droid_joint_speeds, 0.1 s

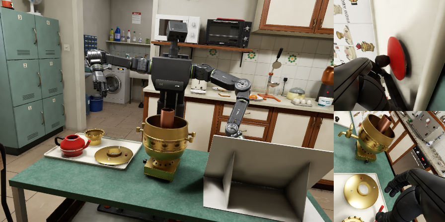R joints 108 63 -104 94 106 -56 -13, 562 -282 285, 0 0 -100, 77 64 0, 36, tips 13 15 104, 20 64 105, 6 64 105, -8 34 55, -18 33 50. L joints 75 60 -121 82 7 -54 62, 541 527 17, 4 78 -63, -100 6 0, 49, tips 12 2 105, 12 -82 106, 5 -37 60, -8 -34 53, -18 -33 48. Torso joints 703. Base. Camera 1537 185 532, -95 -13 -29, -15 98 8

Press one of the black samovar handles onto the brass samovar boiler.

[0.00, 0.01, 0.00, 0.01, 0.00, 0.00, 0.00, 0.55, 0.000, 0.000, 0.000, 0.000, 0.000, 0.000, 0.000, 0.000, 0.000, 0.000, 0.000, 0.000, 0.000, 0.000, 0.000, 0.15, 0.13, 0.03, 0.17, 0.08, -0.04, -0.19, 0.58, 0.000, 0.000, 0.000, 0.000, 0.000, 0.000, 0.000, -0.001, -0.022, 0.000, 0.000, -0.013, 0.009, 0.000, -0.015, 0.000, 0.000, 0.000, 0.00]
